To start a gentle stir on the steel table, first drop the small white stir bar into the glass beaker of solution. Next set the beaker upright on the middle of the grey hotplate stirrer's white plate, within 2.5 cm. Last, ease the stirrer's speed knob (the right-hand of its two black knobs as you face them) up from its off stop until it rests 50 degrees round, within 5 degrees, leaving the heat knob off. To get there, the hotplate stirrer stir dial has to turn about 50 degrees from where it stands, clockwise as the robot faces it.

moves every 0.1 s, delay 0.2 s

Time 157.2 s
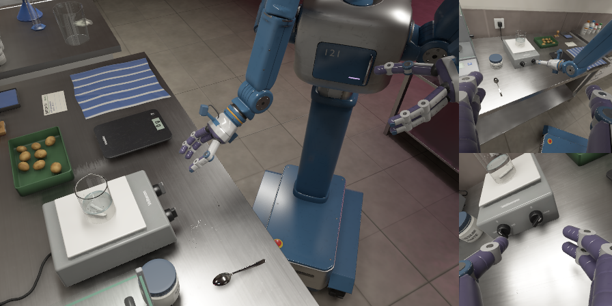C544 R476678425429556458471530591069t500456645i512542646m488543647e538567472 L577606397411544510505488599126t500575645i512426647m488426647e658552468

hold
hold
R502500502
hold
hold
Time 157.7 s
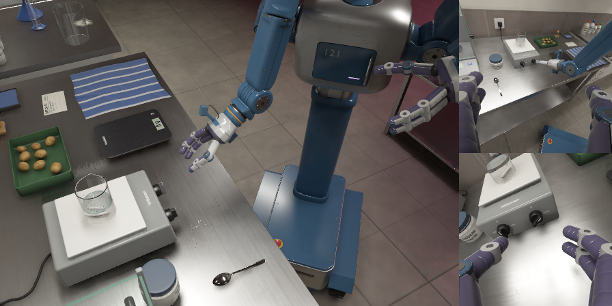C544 R476678425429556458471530591069t500456645i512542646m488543647e538567472 L577606397411544510505488599126t500575645i512426647m488426647e658552468

R502499502
hold
hold
hold
hold
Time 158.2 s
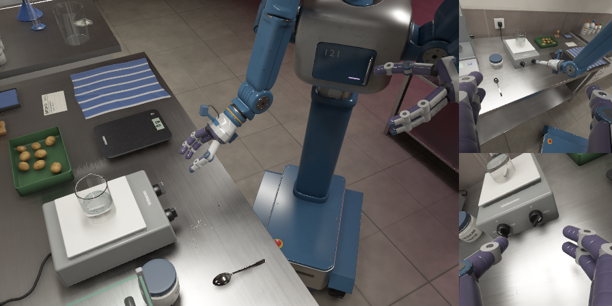C544 R477678425429556458471530591069t500456645i512542646m488543647e538567472 L577606397411544510505488599126t500575645i512426647m488426647e658552468

hold
hold
hold
hold
hold
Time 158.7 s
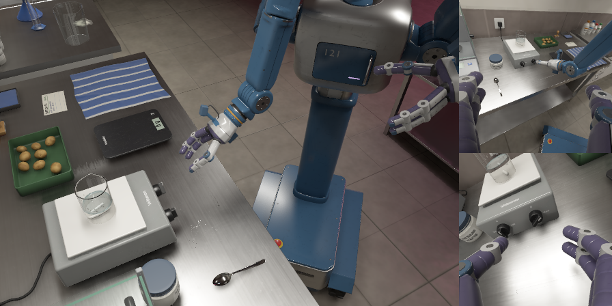C544 R477678425429556458471530591069t500456645i512542646m488543647e538567472 L577606397411544510505488599126t500575645i512426647m488426647e658552468

hold
hold
hold
hold
hold
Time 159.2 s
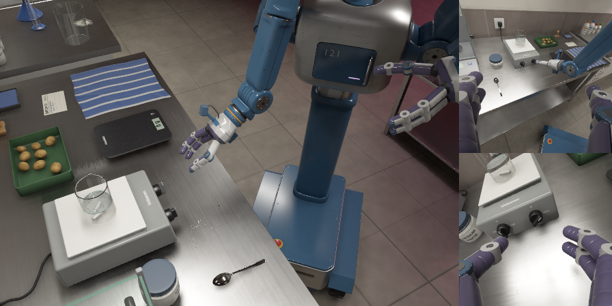C544 R477678425429556458471530591069t500456645i512542646m488543647e538567472 L577606397411544510505488599126t500575645i512426647m488426647e658552468

hold
hold
hold
hold
hold
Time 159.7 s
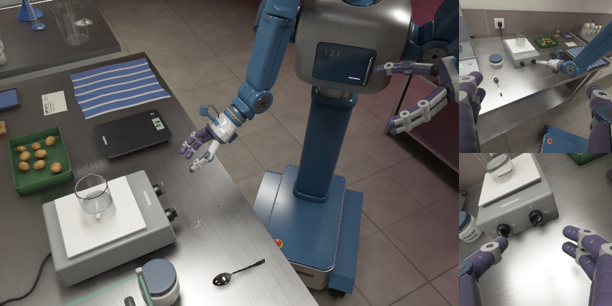C544 R477678425429556458471530591069t500456645i512542646m488543647e538567472 L577606397411544510505488599126t500575645i512426647m488426647e658552468

hold
hold
hold
hold
hold
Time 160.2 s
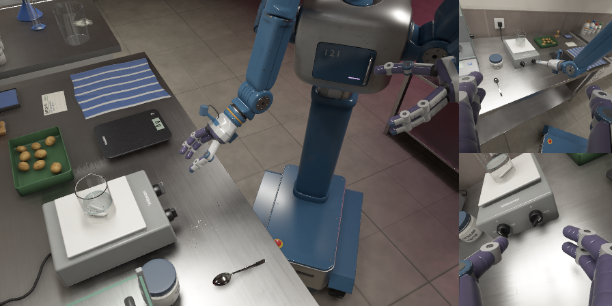C544 R477678425429556458471530591069t500456645i512542646m488543647e538567472 L577606397411544510505488599126t500575645i512426647m488426647e658552468

done
